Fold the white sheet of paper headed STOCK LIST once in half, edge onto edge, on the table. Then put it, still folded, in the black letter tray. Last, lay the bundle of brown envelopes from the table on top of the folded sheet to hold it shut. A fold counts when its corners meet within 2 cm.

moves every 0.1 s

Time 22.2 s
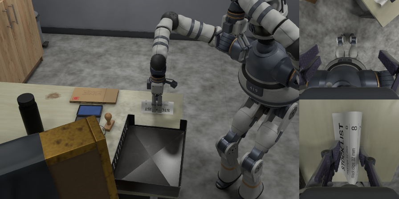C538 R511731541500600500510500599039e525656604 L580655528500600500437500578120e625625487

hold
hold
hold
R500500500500500500497
R500500500500500500496
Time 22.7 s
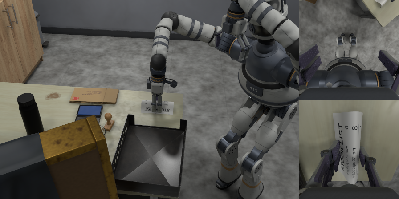C538 R511731540500600500510500599040e525656604 L580655528500600500437500578120e625625487

R500500500500500500508
hold
hold
hold
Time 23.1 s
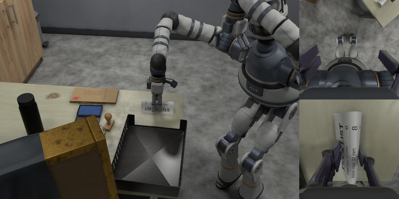C538 R511731540500600500510500599037e525656604 L580655528500600500437500578120e625625487

hold
hold
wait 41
R500498500
R500494500
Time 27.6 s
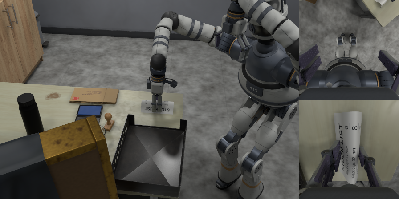C538 R511730540500600500510500599038e525656604 L580655528500600500437500578120e625625487

R500488500
R500480500
R500477500
R500479500
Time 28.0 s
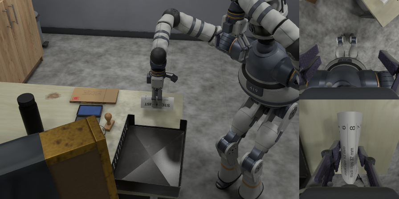C538 R510722541500600500510500600038e526653605 L580655528500600500437500578120e625625487

R500486500
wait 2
R500500500
hold
R500499499
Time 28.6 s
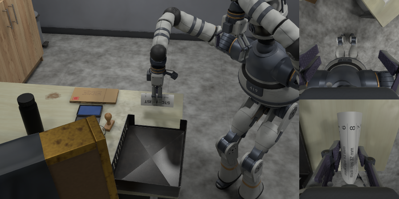C538 R510720541500600500510500599038e527651605 L580655528500600500437500578120e625625487

R500493496499500500500
R499485490498501500500
R497475477496501500500e502495487
R496471464494501501500e503493477
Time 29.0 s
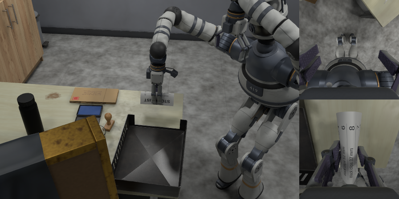C538 R510714536500600497511503599038e528650602 L580655529500600500437500578120e625625487

R495477453493501501500e503496468
R494486445492502502500e504500461
R494495442491502502500
R494500441491502502500
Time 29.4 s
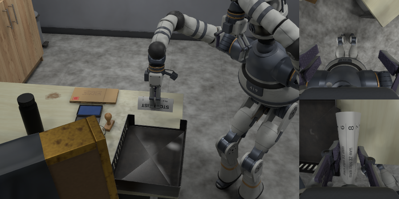C538 R508707515498599488513513598038e530649587 L580655528500600500437500578120e625625487

R494500441491502502500
R493501441491502502500
R493506443490501502500
R494513446490501502500
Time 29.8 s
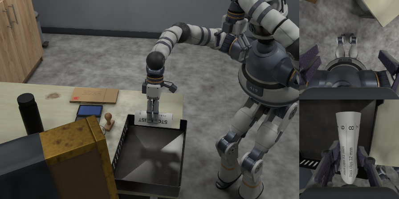C538 R506708492497597477515524596038e535655567 L580655528500600500437500578120e625625487

R495525457492502502500
R496535470494502502500
R497537482496501502500
R498533490
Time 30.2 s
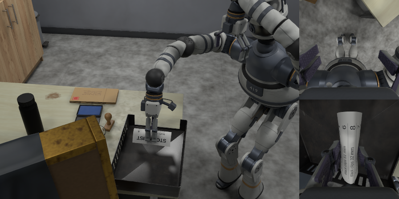C538 R505720479496595469516531594038e538665556 L580655528500600500437500578120e625625487

R499524495
R499517499499500501500
R499509500
hold
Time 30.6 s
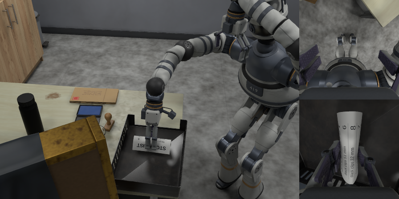C538 R504727478495595468516532593038e538668556 L580655528500600500437500578120e625625487

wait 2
R500500500500500500540
R500500500500500500540e499502502
R500500500500500500540e499502502
R500500500500500500540e499503501
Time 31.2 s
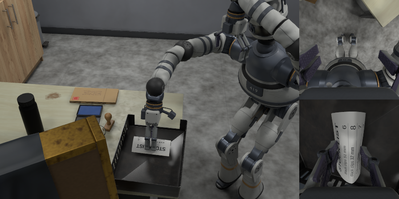C538 R504727478495595468516532593060e537669557 L580655528500600500437500578120e625626487

R500500500500500500540
R500501500500500500526
hold
hold
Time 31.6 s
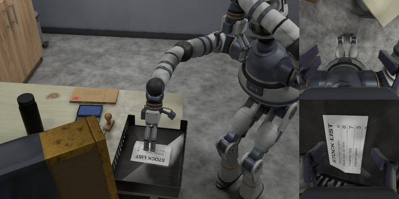C538 R504727478495595468516533593102e537669557 L580655528500600500437500578120e625625487

hold
hold
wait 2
R499492501500500500503
R498481503501500501511
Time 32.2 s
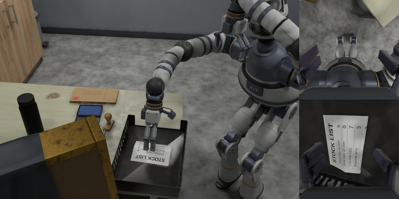C538 R504726478495595468516533593104e537669557 L580655528500600500437500578120e625625487

R496466506503500502500
R494456511504500503515
R488455521505499504500
R481462533505499505500
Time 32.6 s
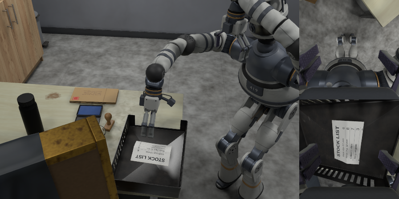C538 R501710482491596472514529595120e539661558 L580655528500600500437500578120e625625487

R475477542506499505500
R472490548506500505500
R471498551506500504500e483492538
R471500551505499504500
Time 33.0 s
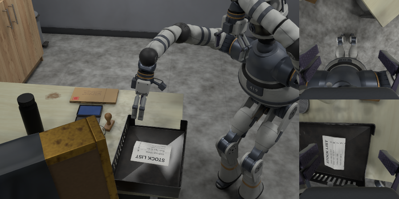C538 R491704500484596479511523597120e533654571 L580655528500600500437500578120e625625487

R470501551505499504500
R470501550506500504500
R471502551506500504500
R471501551506500504500e493501530
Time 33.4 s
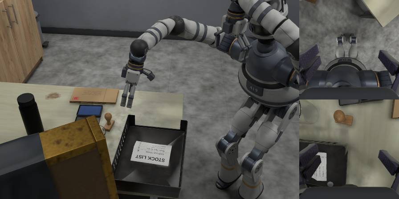C538 R478705521478596485509517598120e529652585 L580655528500600500437500578120e625625487

R471501551506500505500
R470501550506500505500
R470501550506499505500
R471503550505499504500
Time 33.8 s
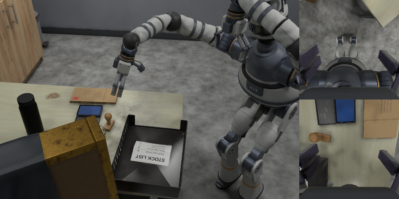C538 R466705541472596492507510599120e527653597 L580655528500600500437500578120e625625487

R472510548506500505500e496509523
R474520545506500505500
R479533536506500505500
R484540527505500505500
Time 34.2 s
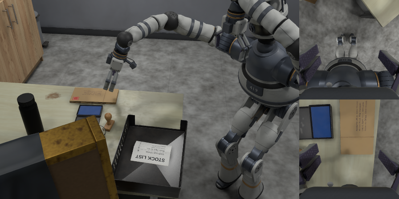C538 R455713559466594499506504600120e525657605 L580655528500600500437500578120e625625487

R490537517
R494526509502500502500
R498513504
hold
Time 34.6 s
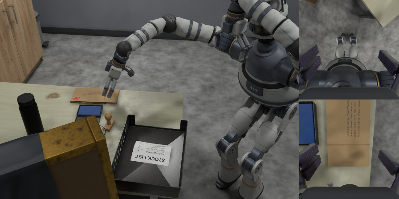C538 R452724564463593502506500600120e524661607 L580655528500600500437500578120e625625487

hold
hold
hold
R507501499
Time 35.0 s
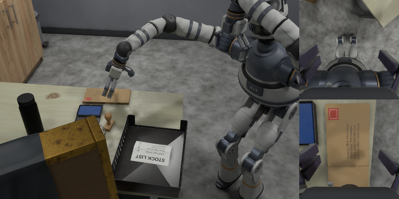C538 R452724564463593502506500600120e524661607 L580655528500600500437500578120e625625487

R515501498500499500500
R527500497
R536500496500499500500
R533500497e505495518
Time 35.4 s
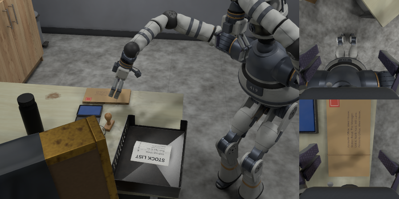C538 R462724563462592501505500600120e526658614 L580655528500600500437500578120e625625487

R523500498
R511500499
hold
R501501500
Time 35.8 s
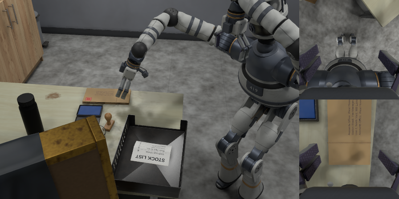C538 R468724563462593501505500600120e526657617 L580655528500600500437500578120e625625487

hold
hold
R498506500
R495512501
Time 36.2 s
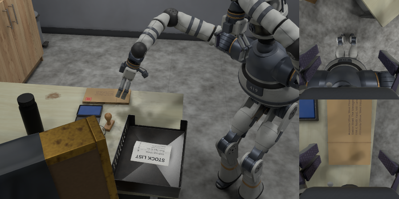C538 R468725563463593501505500600120e526657617 L580655528500600500437500578120e625625487

R493517501501500500500
R492517501
R494516500
R495513501
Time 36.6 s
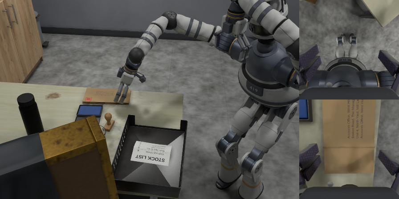C538 R465732563463593503505499600120e525660614 L580655528500600500437500578120e625625487

R497508500
hold
hold
hold
R500500500500500500480
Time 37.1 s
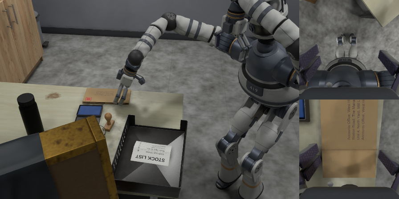C538 R465734563463593502505499600120e524661613 L580655528500600500437500578120e625625487

hold
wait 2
R500500501500500500500
hold
hold
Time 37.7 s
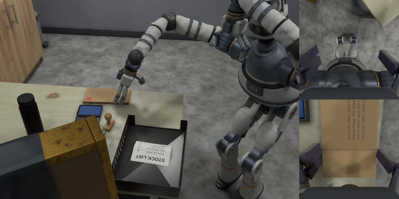C538 R465734563463593502504499600113e525661614 L580655528500600500437500578120e625625487

hold
R500492500
R500482499500499500500
R501468497500496500500
R502457495500493500500e505489506
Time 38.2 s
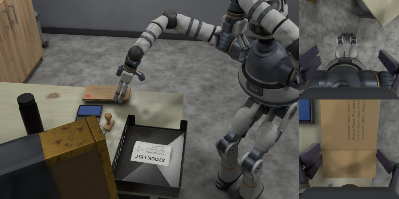C538 R465727563463593501502500600113e526658615 L580655528500600500437500578120e625625487

R504449493500491500500
R505447490500489500500
R509453482500486500500
R514464474500484500500
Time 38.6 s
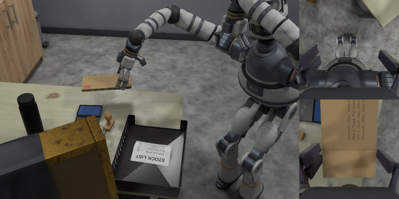C538 R467707558463593495486500599113e528652616 L580655528500600500437500578120e625625487

R517477467500482500500
R519487464500481500500
R521495461500480500500e498499486
R522499458500480500500
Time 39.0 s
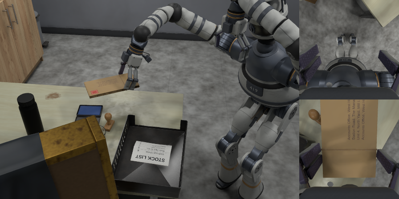C538 R475700544466593486460499592113e529649611 L580655528500600500437500578120e625625487

R523501457499481500500
R524501456499481500500
R524502457499480500500
R524501456499480500500e499502477
